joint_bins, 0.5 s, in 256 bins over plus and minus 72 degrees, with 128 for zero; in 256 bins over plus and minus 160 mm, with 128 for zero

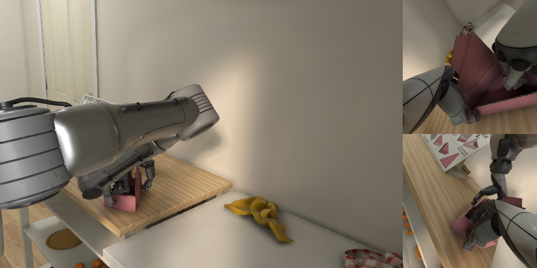R joints 92 21 -113 113 29 -74 119, 566 89 26, 17 -7 -98, 95 27 14, 0, tips 18 41 121, 21 60 122, 7 49 66, -11 47 60. L joints 51 36 -43 89 76 -69 -26, 692 100 35, 0 0 -100, -28 96 0, 38, tips 12 -13 134, 24 -79 135, 7 -56 137, -11 -61 131. Torso joints 760. Base. Camera -103 -596 527, 84 48 -27, 51 -86 6

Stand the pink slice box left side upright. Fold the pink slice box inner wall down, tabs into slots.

130 129 133 124 148 137 116 0 129 130 127 129 127 128 128 128 128 128 128 128 128 128 128 128 128 128 128 57 128 128 128 128 128 128 128 128 128 128 128 128 128 128 128 128
